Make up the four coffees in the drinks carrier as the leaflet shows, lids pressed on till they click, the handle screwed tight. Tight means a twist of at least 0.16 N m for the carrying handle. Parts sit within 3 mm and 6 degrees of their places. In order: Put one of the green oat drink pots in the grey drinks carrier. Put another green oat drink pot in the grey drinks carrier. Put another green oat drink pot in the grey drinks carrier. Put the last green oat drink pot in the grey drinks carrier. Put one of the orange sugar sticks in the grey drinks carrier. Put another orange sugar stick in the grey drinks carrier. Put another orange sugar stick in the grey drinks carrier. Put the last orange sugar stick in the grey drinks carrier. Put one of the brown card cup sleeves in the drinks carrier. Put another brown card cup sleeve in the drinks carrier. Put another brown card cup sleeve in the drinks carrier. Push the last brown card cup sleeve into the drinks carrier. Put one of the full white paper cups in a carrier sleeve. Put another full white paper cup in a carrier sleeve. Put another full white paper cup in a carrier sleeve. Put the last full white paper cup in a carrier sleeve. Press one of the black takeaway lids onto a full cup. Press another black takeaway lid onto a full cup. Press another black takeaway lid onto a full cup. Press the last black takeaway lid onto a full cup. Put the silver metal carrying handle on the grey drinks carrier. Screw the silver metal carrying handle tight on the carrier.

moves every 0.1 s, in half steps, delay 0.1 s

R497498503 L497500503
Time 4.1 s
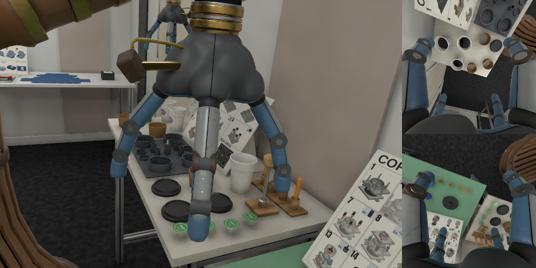C519 R504544339500600500502500600196t500390679i609500679m500609679r391500679e414515305 L469520586500600500498500400195t500610679i610500679m500390679r390500679e466464484

B501499504
B502497516
B504495532
R500498504 B506493546
B507491556
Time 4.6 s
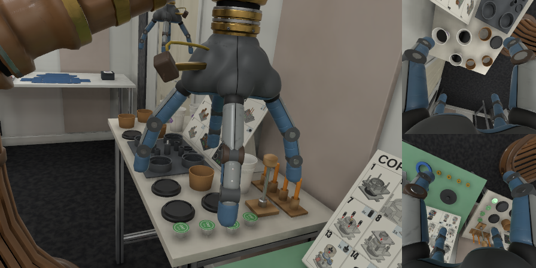C519 R512544349500600500495499600196t500390679i609500679m500609679r391500679e423515307 L461519593500600500505500400195t500610679i610500679m500390679r390500679e465465489

B508489564
B509489568
L496498500 B509489568
B508489563
B507491556
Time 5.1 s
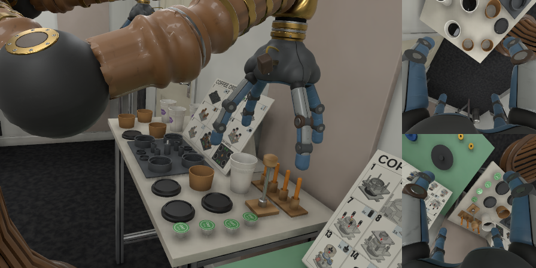C519 R539544390499600500471500596196t500390679i609500679m500609679r391500679e462515326 L429520613500600500530500405195t500610679i610500679m500390679r390500679e459465513

B506493545
B504495531
B502497515
hold
hold
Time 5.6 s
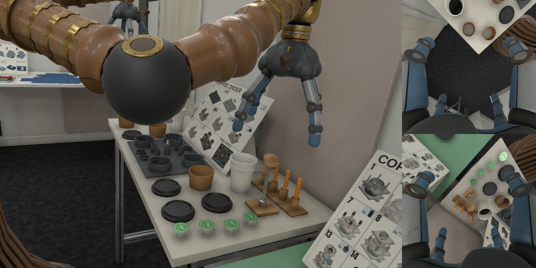C519 R549544412499600499459500591196t500390679i609500679m500609679r391500679e483515342 L412520620500600500541500409195t500610679i610500679m500390679r390500679e453464526

hold
hold
R497498503
L497500503
L501500511504498498500
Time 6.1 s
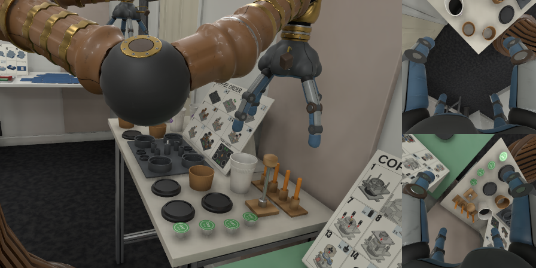C519 R549544412500600500459500591196t500390679i609500679m500609679r391500679e483515342 L412520620500600500541500409195t500610679i610500679m500390679r390500679e453465526

L504502523509496496500e502518505
L507506539514496496500e505534511
L511508552517496494500e506546517
L515508566523494492500e505552520
L519506575526492490500e504556518
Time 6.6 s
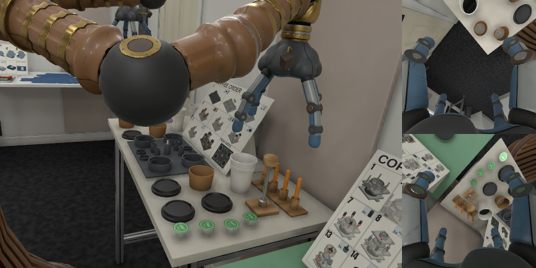C519 R548544411500600500459500591196t500390679i609500679m500609679r391500679e482515342 L415521630503599512545509411195t500610679i610500679m500390679r390500679e453471529

L520502581530494489500e503566521
L523500584533494485500e500572524
Re504498505 L524498586533494485500e497572523
L524498586533496485500e494576525
L527494582533498485500e491578524
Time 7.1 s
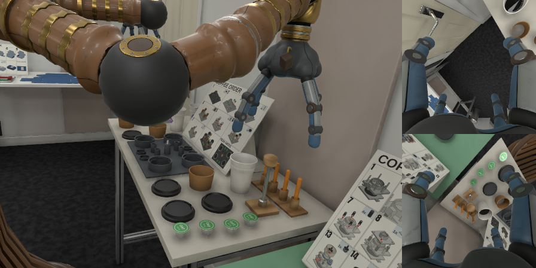C519 R548544411500600500459500591196t500390679i609500679m500609679r391500679e482515342 L422521654512592538552527419195t500610679i610500679m500390679r390500679e453487536

L526492576530498484500e488576523
L525494565528500485500e487574519
L524492557526500484500e487564515
L522494547522502486500e488554512
L517494538518502487500e487552510
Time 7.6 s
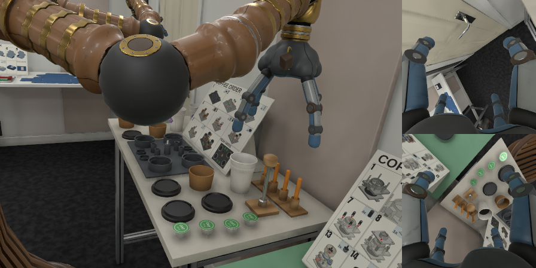C519 R548544411500600500459500591196t500390679i609500679m500609679r391500679e482515341 L431519673522577559558539428195t500610679i610500679m500390679r390500679e450505543

L513496529514502492500e487544510
L509498520510502493500e490532507
L503498512506502495500
hold
hold
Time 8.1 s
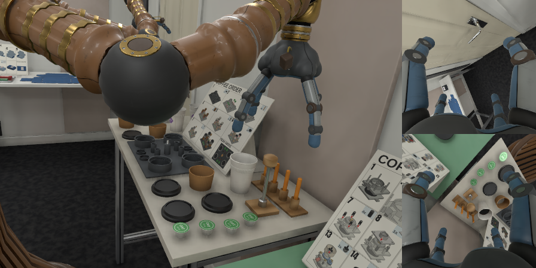C519 R548544411500600500459500591196t500390679i609500679m500609679r391500679e482515341 L434518679527570566559542431195t500610679i610500679m500390679r390500679e448514546

hold
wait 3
L495500502
L493500503
hold
hold
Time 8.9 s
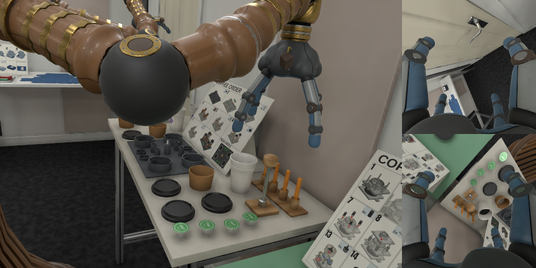C519 R548544411500600500459500591196t500390679i609500679m500609679r391500679e482515341 L434518679527570566559542431195t500610679i610500679m500390679r390500679e447514546

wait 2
L495496502
L494492505501500497500
L491488509503498497500e495508509
L488486512505498496500e491514515
L487482515504498494500e490512518
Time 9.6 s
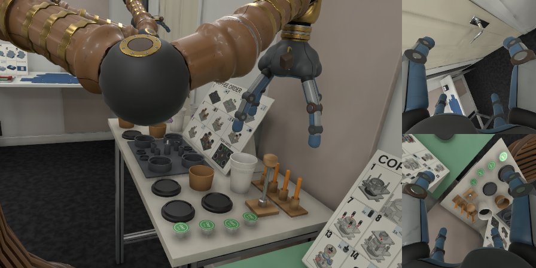C519 R548544411500600500459500591196t500390679i609500679m500609679r391500679e482515341 L433516680528569567560542432195t500610679i610500679m500390679r390500679e447514547

L486478517504498494500e489510520
L484474518506498493500e488510523
L483470521507500492500e487512526
L481466522507500492500e485516529
L480464523509500491500e480518533
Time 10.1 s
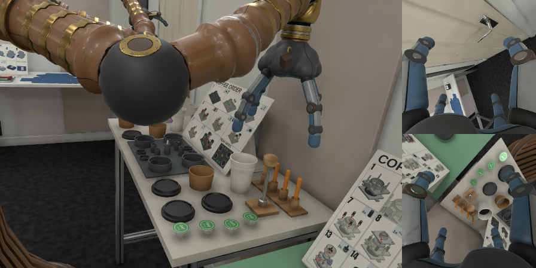C519 R548544411500600500459500591196t500390679i609500679m500609679r391500679e482515341 L430510685531564571564541435195t500610679i610500679m500390679r390500679e444517553

L478462523508500490500e478520534
L480458523508500490500e475518538
L479456521511500491500e475522536
L479454521511502491500e472524539
L481452517510504489500e467522544
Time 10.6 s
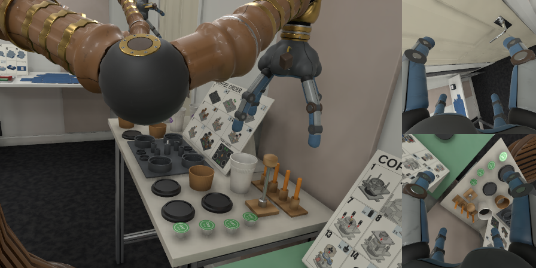C519 R548544411500600500459500591196t500390679i609500679m500609679r391500679e482515341 L425498691535555576568541439195t500610679i610500679m500390679r390500679e438521564

L485450516510504489500e464522543
L491450513511506491500e462524542
L497450508511508491500e459528541
L503450503510510493500e456526542
L516450497508514494500e454524543
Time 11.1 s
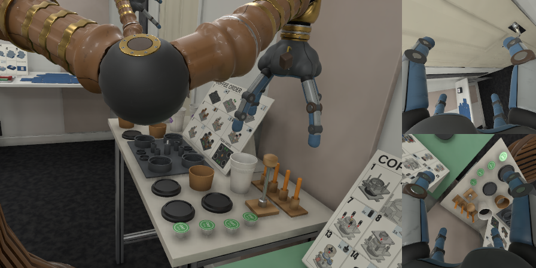C519 R548544412500600500459500591196t500390679i609500679m500609679r391500679e482515341 L423484695542545579569541440195t500610679i610500679m500390679r390500679e428527576

L529454491508516494500e453524541
L539460484505516496500e451526538
L547470478503518497500e452522535
L554482473500520500500e453520532
L560496468496522502500e452520531
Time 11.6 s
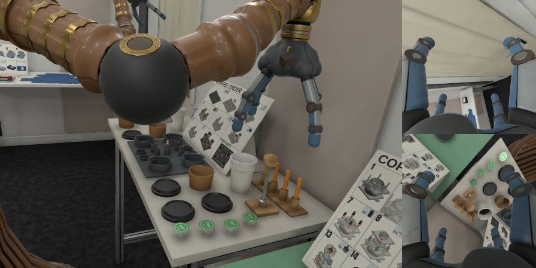C519 R548544412500600500459500591196t500390679i609500679m500609679r391500679e482515342 L433472692553540575562542434195t500610679i610500679m500390679r390500679e415532588

L561510465493522503500e452520529
L560524462490520507500e451522527
L557538461488520508500e450522525
L553550458484520509500e448522521
L545558455483518510500e446518522
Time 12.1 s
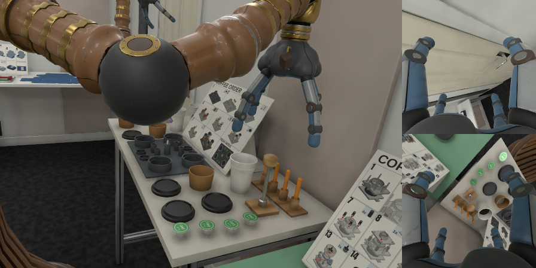C519 R548544412500600500459500591196t500390679i609500679m500609679r391500679e482515342 L450477682563548561547540421195t500610679i610500679m500390679r390500679e401538596

L536558455483518512500e446516522
L529552454486518513500e447510524
L521538451488516512500e448502526
L514526449492514510500e449494528
L510512449496514511500e448488530
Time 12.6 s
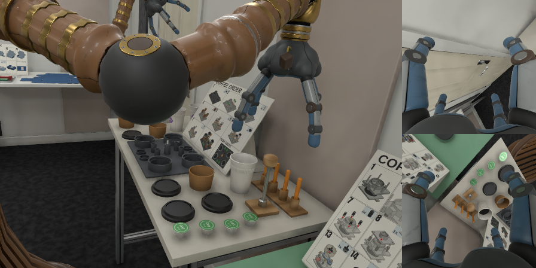C519 R548544412500600500459500591196t500390679i609500679m500609679r391500679e482515342 L461493669563563545531533411195t500610679i610500679m500390679r390500679e386541602

L505502449500514509500e447480533
L502498446502514510500e447476533
L497500446502516510500e446472531
L495508445501516513500e443470530
L491516447501514513500e443470528
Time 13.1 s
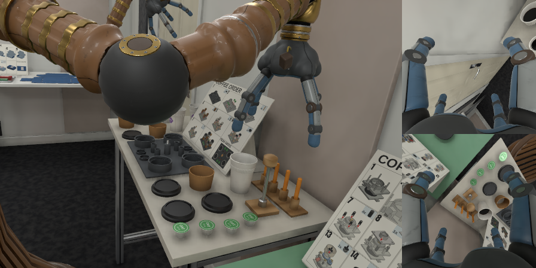C519 R548544412500600500459500591196t500390679i609500679m500609679r391500679e482515342 L463496654561570538517536408195t500610679i610500679m500390679r390500679e370537610

L486530449500512515500e443472524
L479540450497512517500e444472521
L476548452495510518500e443474519
L468556455494510520500e444474517
L465560457492508521500e447474513
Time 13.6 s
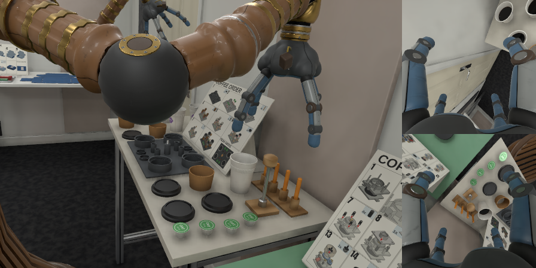C519 R548544412500600500459500591196t500390679i609500679m500609679r391500679e482515342 L458506641553578533502538407195t500610679i610500679m500390679r390500679e353530617

L459562459489506520500e448476511
L455566459488506521500e447478509
L451566461488504521500e451476507
L448564464488502521500e452480505
L445562466488502521500e455480503
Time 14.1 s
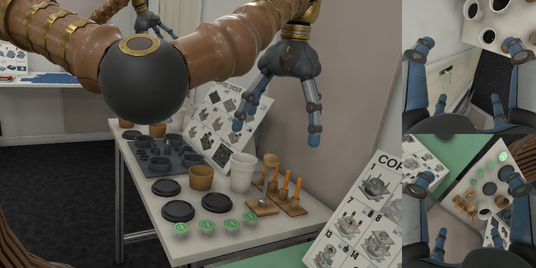C519 R548544412500600500459500591196t500390679i609500679m500609679r391500679e483515342 L447525629537590524491529405195t500610679i610500679m500390679r390500679e337524619

L443562467488502521500e457480502
L444558468488500521500e459482501
L444552468487498519500e462484500
L445548470488498517500e466486498
L448544473488498517500e471488498
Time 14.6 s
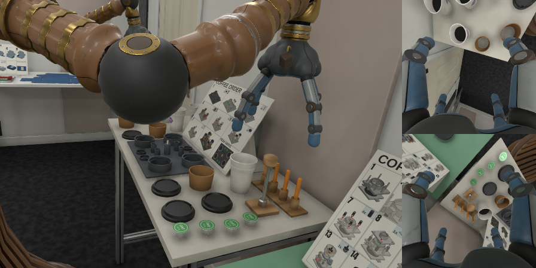C519 R548544412500600500459500591196t500390679i609500679m500609679r391500679e483515342 L431543620520597514487516402195t500610679i610500679m500390679r390500679e323520619

L451538474490498516500e475488498
L453534475491498513500e477488497
L459530477491498513500e482488499
L463524482492498510500e486492498
L468520484493498508500e490492498
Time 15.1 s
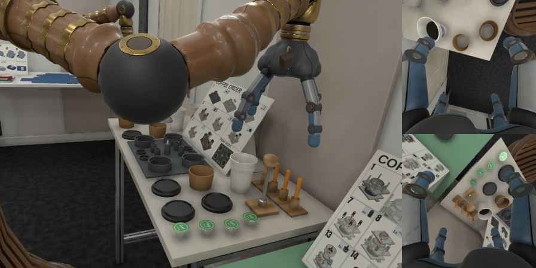C519 R548544412500600500459500591196t500390679i609500679m500609679r391500679e483515342 L418554612506600505488506401195t500610679i610500679m500390679r390500679e314517617

L474516486494498507500e493496499
L480510489496498506500e494496501
L486506493497500503500
L491502495
L497500497498500501500
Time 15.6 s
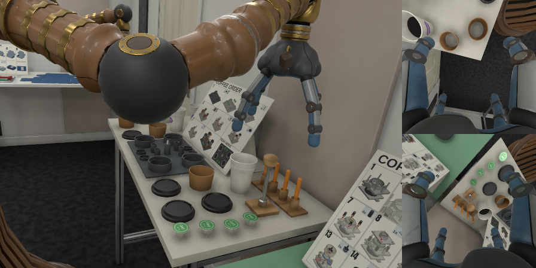C519 R548544412500600500459500591196t500390679i609500679m500609679r391500679e483515342 L411558609500600501489501401195t500610679i610500679m500390679r390500679e310516616

hold
hold
hold
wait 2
L500498496
hold
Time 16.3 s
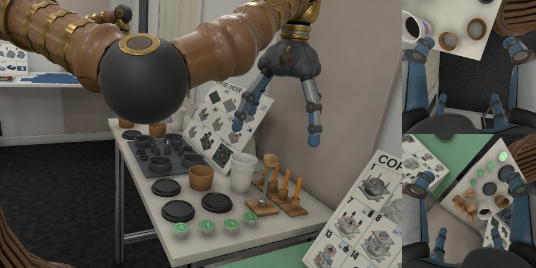C519 R548544412500600500459500591196t500390679i609500679m500609679r391500679e483515342 L411559609500600500489500401195t500610679i610500679m500390679r390500679e311516616

hold
R484514494500492500500t500501500i499500500m500499500r501500500e492496486 L497498499
R468532488500482500500t500507500i494500500m500494500r506500500e478490466
R459544482500480500500t500512500i488500500m500488500r512500500e469482452
R453548480500480500500t500511500i489500500m500489500r511500500e464474446
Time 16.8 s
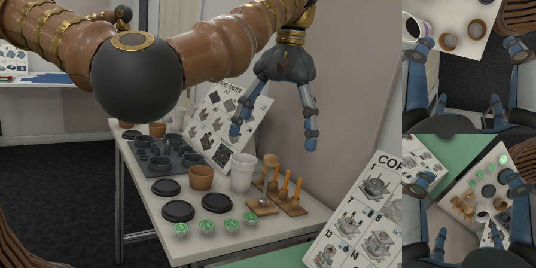C519 R545548411500600499453500588195t500393679i607500679m500607679r393500679e480514338 L411559609500600500489500401195t500610679i610500679m500390679r390500679e311516616

R451552479502480499500t500508500i489500500m500489500r511500500e462468447
R449552479503480501500t500505500i489500500m500489500r511500500e462470451
R449552479501480502500t500505500i489500500m500489500r511500500e462496460
R451554480500480500500t500506500i489500500m500489500r511500500e462522469
R451556480501480502500t500507500i489500500m500489500r511500500e462532474
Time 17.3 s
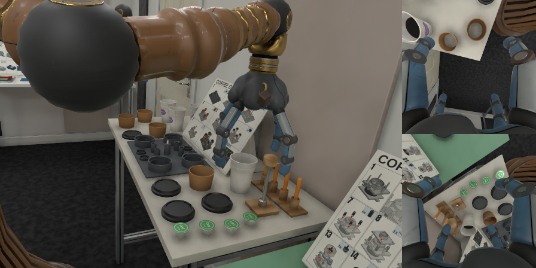C519 R532563405500600499437501577161t500407679i588500679m500588679r412500679e469508324 L411558609500600500489500401195t500610679i610500679m500390679r390500679e311516616

R451554480501480502500t500508500i489500500m500489500r511500500e463532477
R452556482500480500500t500508500i489500500m500489500r511500500e461534478
R458558484500480500500t500509500i489500500m500489500r511500500e463534482
R460562485500480500500t500509500i488500500m500488500r512500500e467528485
R465564485500480500500t500509500i488500500m500488500r512500500
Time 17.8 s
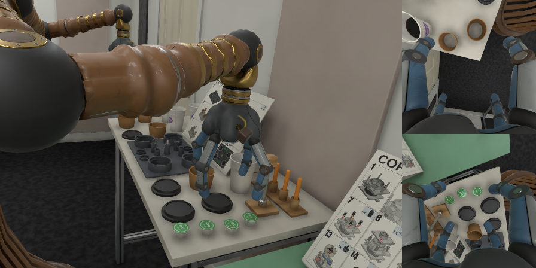C519 R520579401500600500423500563132t500420679i571500679m500571679r429500679e458517317 L411558609500600500489500401195t500610679i610500679m500390679r390500679e311516616

R472564491500480500500t500509500i488500500m500488500r512500500
R479562492500482500500t500511500i487500500m500487500r513500500
R489552494500488500500t500512500i487500500m500487500r513500500
R495538498500494500500t500512500i487500500m500487500r513500500
R497520499t500513500i487500500m500487500r513500500
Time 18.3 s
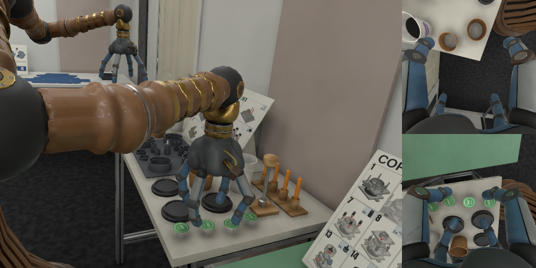C519 R513596398500600500413500549097t500436679i553500679m500553679r447500679e451524314 L411558609500600500489500401195t500610679i610500679m500390679r390500679e311516617

Rt500513499i487500499m500487499r513500499
Rt500513499i493500499m500494499r506500499
R497498499t500513500i495500500m500495500r505500500
Rt500511500
Rt500504498i490500497m500490497r510500497
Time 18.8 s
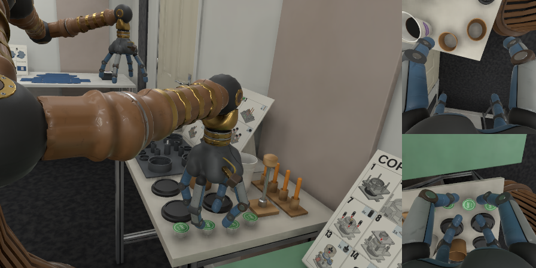C519 R513599398500600499412500548061t500457679i538500679m500538679r462500679e450525315 L411558609500600500489500401195t500610679i610500679m500390679r390500679e311516617

Rt500501500i499500500m500499500r501500500
Rt500503500i496500499m500496499r504500499
R497498499t500509498i491500496m500490496r510500496
Rt500502501i503500501m500503501r497500501
Rt500498501
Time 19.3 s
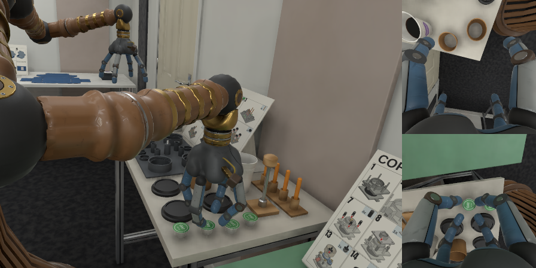C519 R513599398500600500412500548045t500466678i530500677m500530677r470500677e450525315 L411558609500600500489500401195t500610679i610500679m500390679r390500679e311516617

hold
R498504501m500503501r497500501 Lt500494500i494500500m500506500r506500500
R497514503502498499500i501500500 Lt500489500i489500500m500511500r511500500
R497524503 Lt500489500i488500500m500512500r512500500
R498530501 Lt500491500i489500500m500511500r511500500
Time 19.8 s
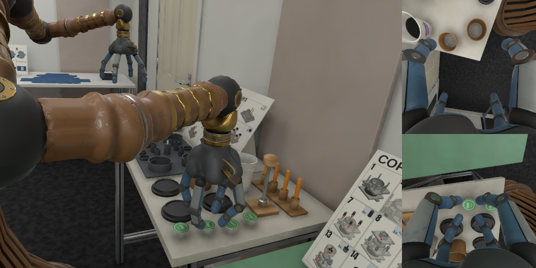C519 R513600398500600500412500548052t500464679i535500679m500535679r465500679e450526315 L411558609500600500489500401187t500603679i603500679m500397679r397500679e311516617

R498530501 Lt500494500i489500500m500511500r511500500
R499524498 Lt500495500i489500500m500511500r511500500
R499514498500500500500 Lt500494500i489500500m500511500r511500500
Lt500493500i489500500m500511500r511500500
Lt500492500i489500500m500511500r511500500
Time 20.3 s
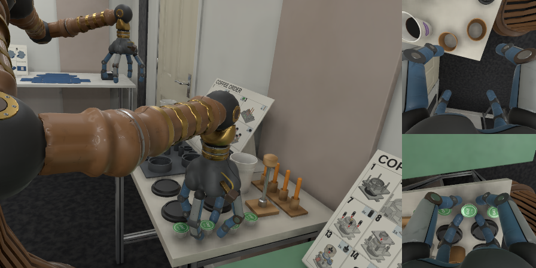C519 R513607399500600500412500548052t500464679i536500679m500535679r465500679e449530316 L411558609500600500489500401157t500591679i586500679m500414679r414500679e311516617

Lt500492500i489500500m500511500r511500500
Lt500491500i488500500m500512500r512500500
Rt500502500i498500500m500498500r502500500 Lt500491500i488500500m500512500r512500500
Rt500507500i493500500m500493500r507500500 Lt500491500i488500500m500512500r512500500
Rt500512500i488500500m500488500r512500500 Lt500491500i490500500m500510500r510500500
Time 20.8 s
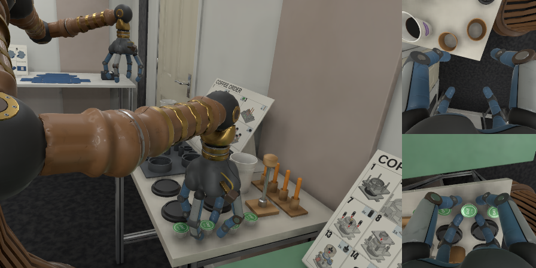C519 R513607399500600500412500548051t500464679i535500679m500535679r465500679e449530316 L411558609500600500489500401126t500577679i568500679m500432679r432500679e311516617

Rt500512500i488500500m500487500r513500500 Lt500489500i495500500m500505500r505500500
Rt500504500i497500499m500497499r503500499 Lt500488500i496500500m500504500r504500500
Rt500503498i494500497m500494497r506500497 Lt500497499
Rt500505496i490500494m500490494r510500494 Lt500493498i487500497m500514497r514500497
Rt500510495i485500493m500484493r515500493 Lt500496500i499500500m500501500r501500500
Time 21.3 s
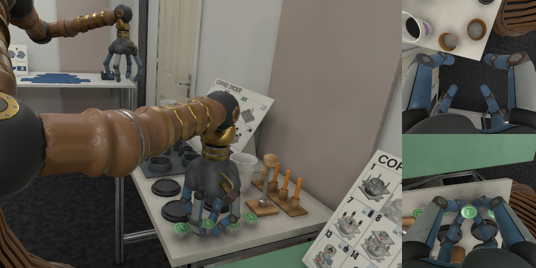C519 R513607399500600500412500548028t500476679i524500678m500524678r476500678e449530316 L411558609500600500489500401101t500562679i558500679m500442679r442500679e311516617

Rm500486494 Lt500494500i494500499m500505499r505500499
R497486499 Lt500499501i506500501m500494501r494500501
R498468501
R497448517500498500500
R493436538500494500500
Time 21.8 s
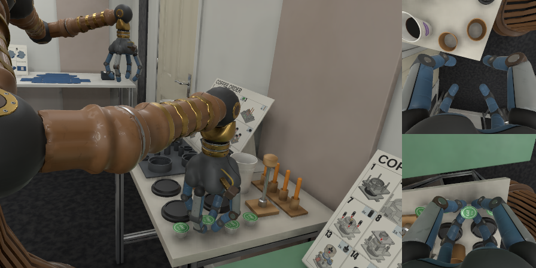C519 R513604399500600500412500548023t500478677i522500677m500521678r479500677e450528315 L411558609500600500489500401094t500558679i556500679m500445679r445500679e311516617

R490444564500492500500
R487458587500492500500e567486546
R487474601500492500500
R486484603500490500500
R485492606501490502500
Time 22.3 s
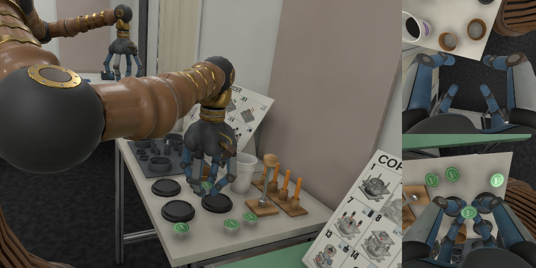C519 R510591418501600500409501542023t500478677i522500677m500521678r479500677e464524324 L411558609500600500489500401096t500558679i558500679m500443679r443500679e311516617

R485494606501492502500
R484496604500492500500
R484496604502490499500
R484496604502490499500e556500589
R486496603502490499500
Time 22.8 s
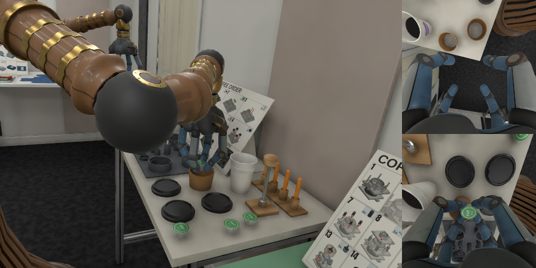C519 R506590448500600500406500533023t500478677i522500677m500521678r479500677e482527347 L411559609500600500489500401096t500558679i558500679m500443679r443500679e311516616

R486494603502492499500
R484496604502492499500
R484496604502490499500
R486496603502490499500e530494600
R486494603502492499500e526490600
